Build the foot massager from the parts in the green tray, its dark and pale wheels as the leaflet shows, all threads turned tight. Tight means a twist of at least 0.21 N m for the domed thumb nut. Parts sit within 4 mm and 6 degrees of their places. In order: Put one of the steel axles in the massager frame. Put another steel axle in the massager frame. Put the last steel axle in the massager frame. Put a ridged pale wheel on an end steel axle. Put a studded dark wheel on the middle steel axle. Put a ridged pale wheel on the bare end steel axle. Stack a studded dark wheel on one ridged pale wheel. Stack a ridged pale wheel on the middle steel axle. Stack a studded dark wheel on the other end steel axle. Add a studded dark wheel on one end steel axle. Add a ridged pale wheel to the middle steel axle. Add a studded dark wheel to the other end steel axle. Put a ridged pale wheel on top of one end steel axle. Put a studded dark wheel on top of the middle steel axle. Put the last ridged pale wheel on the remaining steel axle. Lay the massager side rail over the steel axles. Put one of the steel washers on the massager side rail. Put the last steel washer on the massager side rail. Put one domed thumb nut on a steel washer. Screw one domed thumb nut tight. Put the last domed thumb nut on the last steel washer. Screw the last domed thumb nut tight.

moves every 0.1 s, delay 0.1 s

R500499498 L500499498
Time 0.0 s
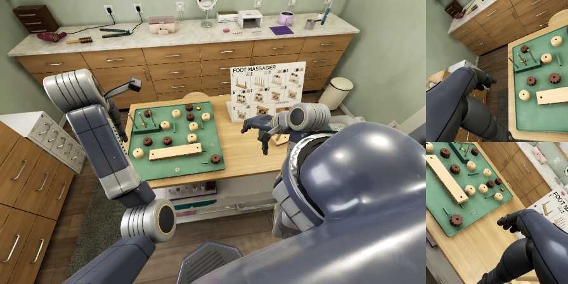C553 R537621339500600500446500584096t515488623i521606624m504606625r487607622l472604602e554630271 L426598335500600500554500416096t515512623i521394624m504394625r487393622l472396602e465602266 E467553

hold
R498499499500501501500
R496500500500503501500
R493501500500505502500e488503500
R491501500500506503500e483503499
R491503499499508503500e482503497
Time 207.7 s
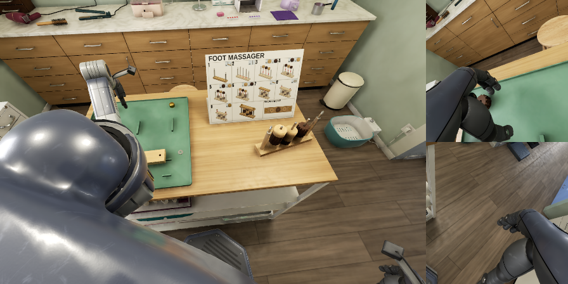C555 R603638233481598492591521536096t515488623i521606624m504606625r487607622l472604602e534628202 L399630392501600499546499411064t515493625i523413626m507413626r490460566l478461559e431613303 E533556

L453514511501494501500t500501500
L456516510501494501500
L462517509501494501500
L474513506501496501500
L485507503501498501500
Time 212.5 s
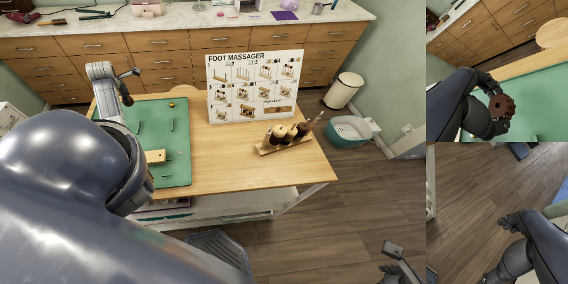C555 R603638233481598492591521536096t515488623i521606624m504606625r487607622l472604602e534628202 L405629392499600501544501410040t514481624i524425625m506426625r490458556l478458551e434615302 E533556

L550489488499506499500e510507496
L551489489500506499500e509505497
L551489489500507500500
L550489488499507500500
L550490488499506500500
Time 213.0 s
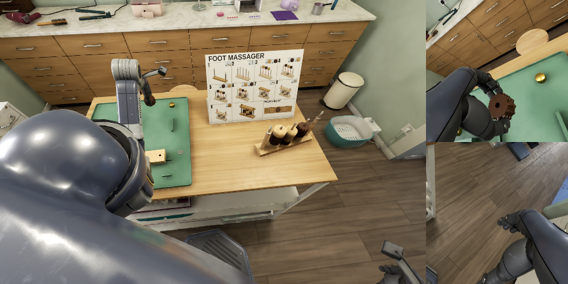C555 R603638233481598492591521536096t515488623i521606624m504606625r487607622l472604602e534628202 L433623387500600501533501406040t514481624i524425625m506426625r490458556l478458551e441619300 E533556

L550489489500506499500
L550490489500506499500
L549490488499506500500
L550490488499506500500e508497510
L550490489500506500500
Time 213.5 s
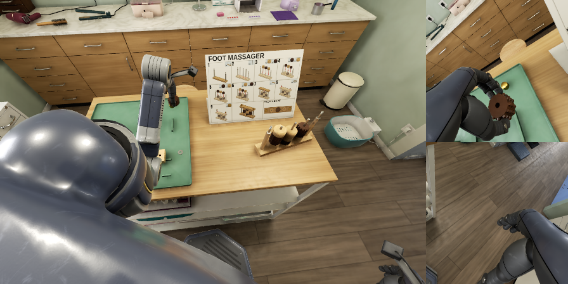C555 R603638233481598492591521536096t515488623i521606624m504606625r487607622l472604602e533628202 L461618381500600500522500402040t514481624i524425625m506426625r490458556l478458551e448620302 E533556

L549490489500506500500
L549490489500506499500
L550490488500506499500
L549490488500506500500t502489499i499506499r500499499
L549491489500506500500
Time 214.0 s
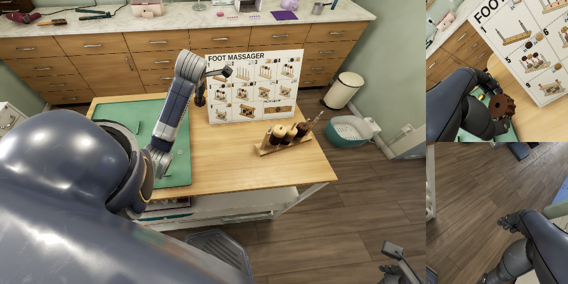C555 R603638233481598492591521536096t515488623i521606624m504606625r487607622l472604602e533628202 L489613375500600500510500401040t514481624i524425625m506426625r490458556l478458551e455617309 E533556

L549491489500506499500e519488516
L549491488500506500500
L549491489500507500500
L550491489500507499500
L549491488500506499500
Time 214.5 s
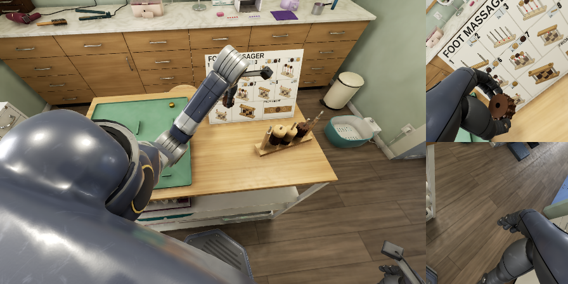C555 R602638233481598492591521536096t515488623i521606624m504606625r487607622l472604602e533628202 L514608370499600500500500400041t515481625i524425625m506426625r490457555l478458551e467611317 E533556

L549492488500506500500
L549492488500506500500
L550493488500506499500e528482507
L549494488500506499500
L549496489500506499500t500489498
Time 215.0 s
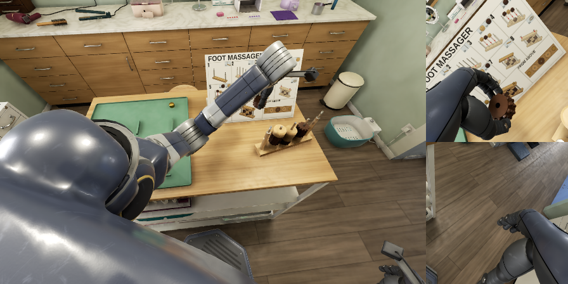C555 R602638233481598492591521536096t515488623i521606624m504606625r487607622l472604602e533628202 L545604363500600500487500401041t515481625i524425625m506426625r490457555l478458551e483602322 E533556

L549499489500506499500
L545502489501506500500
L539505490501505500500
L528505493500503499500
L516503496500502499500
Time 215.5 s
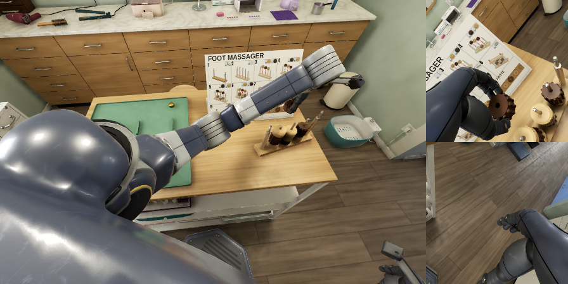C555 R602638233481598492591521536096t515488623i521606624m504606625r487607622l472604602e533628202 L571604358499600500476500403041t515481624i524425625m506426625r490457555l478458551e499594320 E533556

L506501498
hold
hold
hold
L499500500
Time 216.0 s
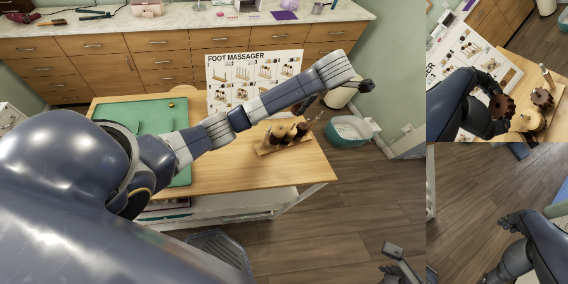C555 R602638233481598492591521536096t515488623i521606624m504606625r487607622l472604602e533628202 L576605357500600500474500403041t515481624i524425625m506426625r490457555l478458551e501593319 E533556

L500502498
L501507495
L502512491
L503515489
L503514491
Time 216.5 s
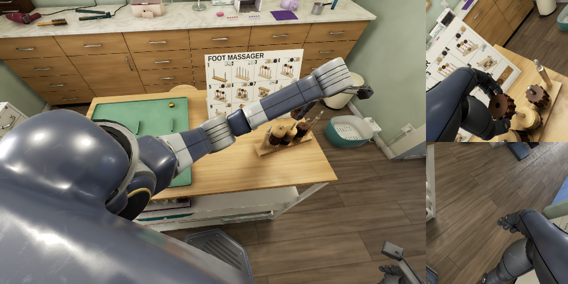C555 R602638233481598492591521536096t515488623i521606624m504606625r487607622l472604602e533628202 L577610354500600500474500403041t515481624i524425625m506426625r490457555l478458551e501595318 E533556

L501511494
L499509498
L499509499
L499513500
L499518499e494507498
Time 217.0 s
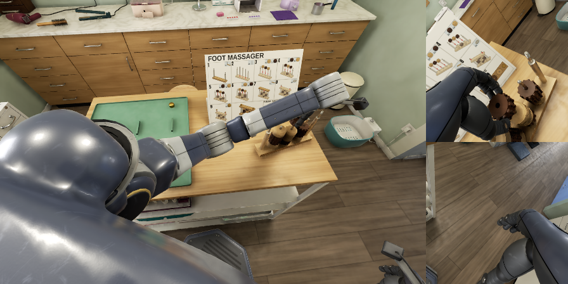C555 R602638233481598492591521536096t515488623i521606624m504606625r487607622l472604602e533628202 L578616352500600500474500403041t515481624i524425625m506426625r490457555l478458551e500598315 E533556

L498520499e493507499
L498517499
L499511499
L499504500
hold
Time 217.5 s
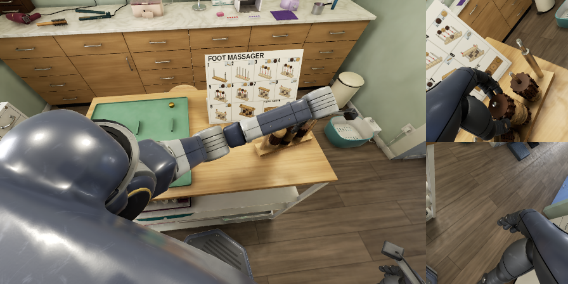C555 R602638233481598492591521536096t515488623i521606624m504606625r487607622l472604602e533628202 L577625352500600500474500403041t515481624i524425625m506426625r490457555l478458551e498602314 E533556

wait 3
L498499499
hold
L498499500
hold
hold
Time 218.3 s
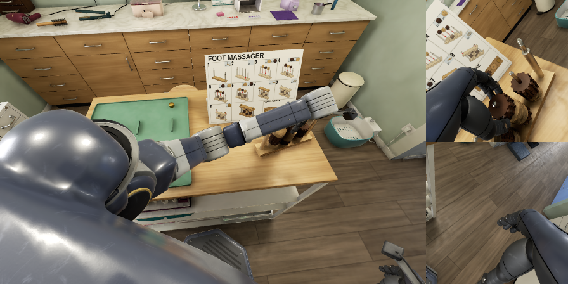C555 R602638233481598492591521536096t515488623i521606624m504606625r487607622l472604602e533628202 L577625352500600500474500403041t515481624i524425625m506426625r490457555l478458551e497602314 E533556

hold
Lt500494499i500503500m500502500
Lt500499500i500500501m500501500
Lt500501500i500498500m500499500
Lt500503500i500497500m500497500
Lt500504500i500496500m500496500
Lt500507500i500493500m500493500r500501502l500501501
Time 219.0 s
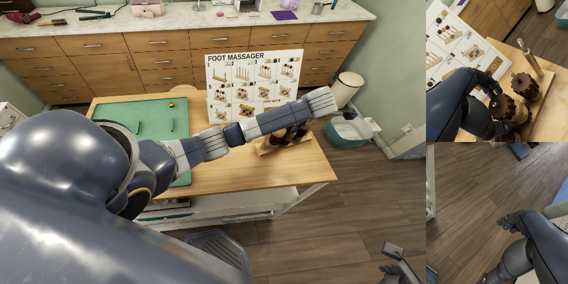C555 R602638233481598492591521536096t515488623i521606624m504606625r487607622l472604602e533628202 L577625353500600500474500403044t515483624i524423626m506424625r490457555l478458551e497602314 E533556

Li500495500m500494500r500502506l501503503
Lr500501504l500501504
Lr500501503l500501503
Lr500501505l500501506
L499496499
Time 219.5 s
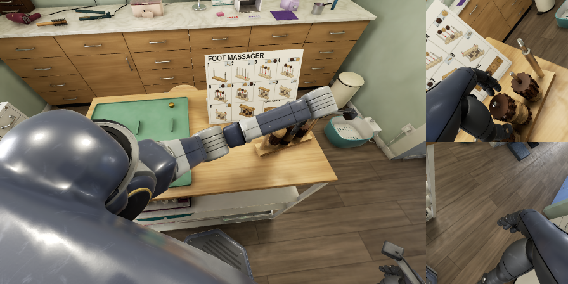C555 R602638233481598492591521536096t515488623i521606624m504606625r487607622l472604602e533628202 L577625353500600500474500403058t515490624i524417626m506417625r490459560l478460554e497602314 E533556

L499490499r500500504
L492482502500499500500
L480476506500497500500r500500501
L468476511500494500500m500499500
L458481514500492500500
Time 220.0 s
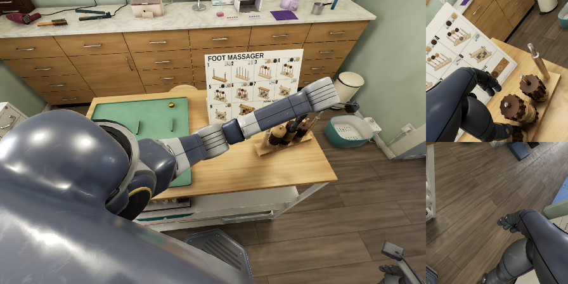C555 R602638233481598492591521536096t515488623i521606624m504606625r487607622l472604602e533628202 L573618354500600500476500403058t515490624i524417626m506417625r490460565l478461559e496601316 E533556

L452488514500492500500
L449494513500492500500
L448499511500491500500i500499500e470513501
L448503509500491501500e470513499
L448506507500492501500
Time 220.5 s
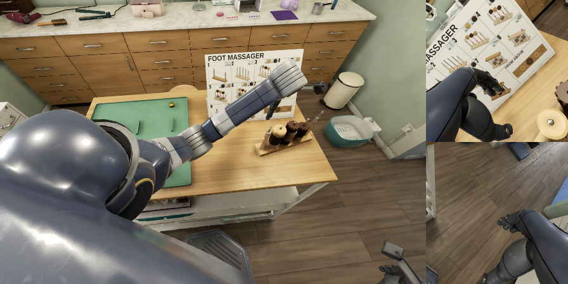C555 R602638233481598492591521536096t515488623i521606624m504606625r487607622l472604602e533628202 L550612361501600500490500400058t515490624i524417626m506416625r490460566l478461559e483606318 E533556

L449507505500492500500
L448507504499491500500t500501500m500499500
L448508503500491501500
L449508501500492501500
L449507500500492501500
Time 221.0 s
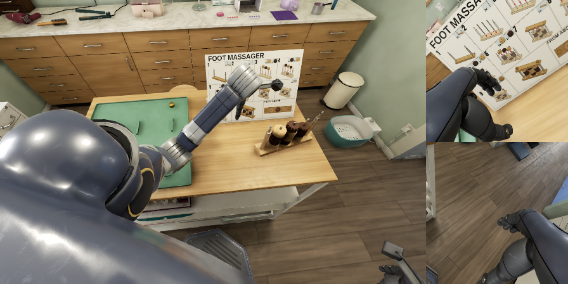C555 R602638233481598492591521536096t515488623i521606624m504606625r487607622l472604602e533628202 L519616364501600500509500400060t515491624i524416626m506416625r490460566l478461559e467616311 E533556

L448507499500491500500i500499500e477512481
L448507498500491500500
L448506496500492501500
L448505495500492501500
L449505494500491500500t500501500m500499500
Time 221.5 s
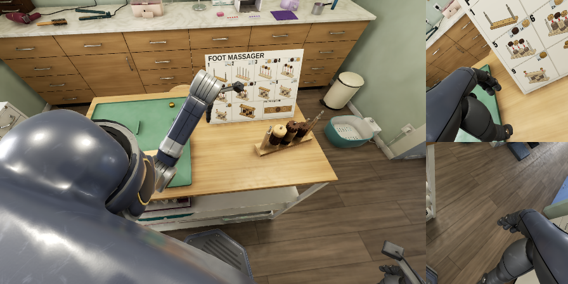C555 R602638233481598492591521536096t515488623i521606624m504606625r487607622l472604602e534629202 L490620364501600500525500403060t515491624i524415626m506415625r490460566l478461559e456623299 E533556

L449505493500491500500
L448504493500492501500
L448504492500492501500
L449504491500491500500i500499500
L449503490500491500500
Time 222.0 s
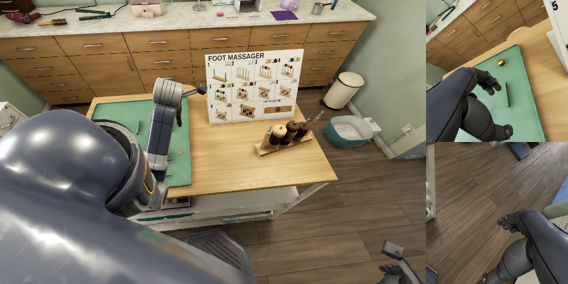C555 R603638233481598492591521536096t515488623i521606624m504606625r487607622l472604602e534629202 L461623360501600500540500408061t515492624i524415626m506415625r490460566l478461559e453628285 E533556

L450503489500492501500
L450503488500492501500
L449502487500491501500t500501500m500499500
L450503486500491500500e494500493
L450503485500491500500
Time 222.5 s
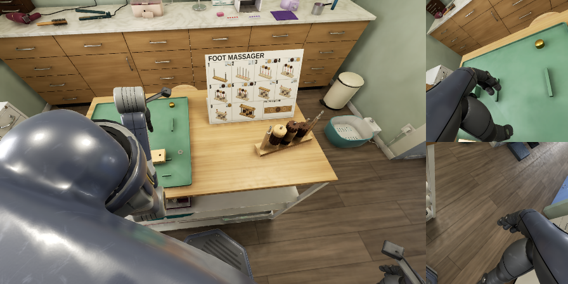C555 R603638234481598492591521536096t515488623i521606624m504606625r487607622l472604602e534629202 L432625355500600500555500416062t515492624i524414626m506414625r490460566l478461559e452629279 E533556

L450503484500492500500
L451505483500492500500i500499500
L452506481500491501500
L453508480500491501500
L453509479500491501500
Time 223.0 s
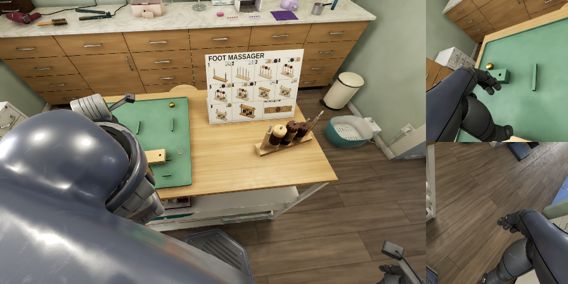C555 R603638234481598492591521536096t515488623i521606624m504606625r487607622l472604602e534629202 L405628346501600500568499426063t515492625i524414626m506414625r490460566l478461559e449629277 E533556

L454511479500492501500t500501500m500499500
L455514478500492500500
L458517478500491500500
L463519480500492501500
L472517484500494501500i500499500e502500502
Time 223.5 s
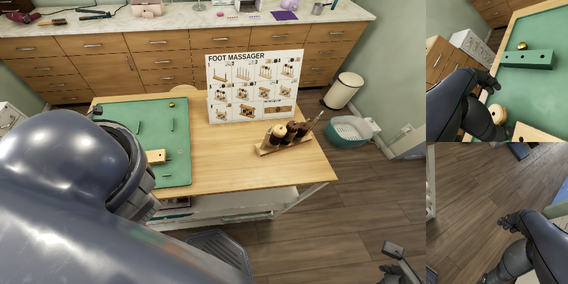C555 R603638234481598492591521536096t515488623i521606624m504606625r487607622l472604602e534629202 L380635334501600500579499439064t515493625i524414626m506413625r490460566l478461559e447628276 E533556

L482511489500496501500e504500505
L491506494500498501500e503500504
hold
hold
hold
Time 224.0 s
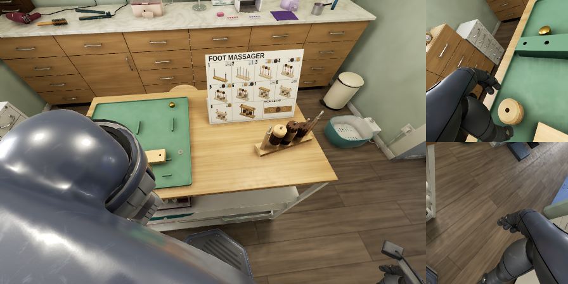C555 R603638234481598492591521536096t515488623i521606624m504606625r487607622l472604602e534629202 L370641329500600500583500444065t515493625i524413626m506413625r490460566l478461559e447628278 E533556

hold
hold
L501500499
hold
L501499499
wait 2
L500503499
L500508498t500498500i500502500m500502500
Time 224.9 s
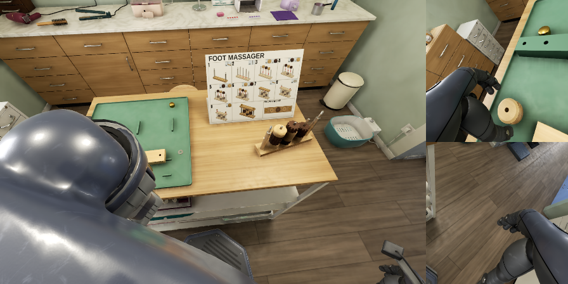C555 R603638234481598492591521536096t515488623i521606624m504606625r487607622l472604602e534629202 L371641329500600500583500444065t515493625i524413626m506413625r490460566l478461559e448628278 E533556

L501514498t501496500i499501500
L501517499t500498500i500502500m500502500
L500514499t500497500i500501500m500502500
L500510499t500493500i500504500m500504500r500499498l501499498
L500504499t500498500i500500499m500501500r499500500l501500500
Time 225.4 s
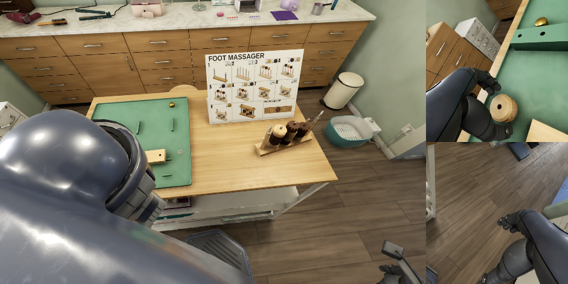C555 R603638234481598492591521536096t515488623i521606624m504606625r487607622l472604602e534629202 L371649329500600500583500444060t515490625i524415626m506415625r490460566l478461559e451629276 E533556

Lt500502500i500501500r500500501
Li500499500m500498500
Lt500492500i500509500m500509500
Lt500489500i500512500m500512500
Lt500489500i500512500m500512500
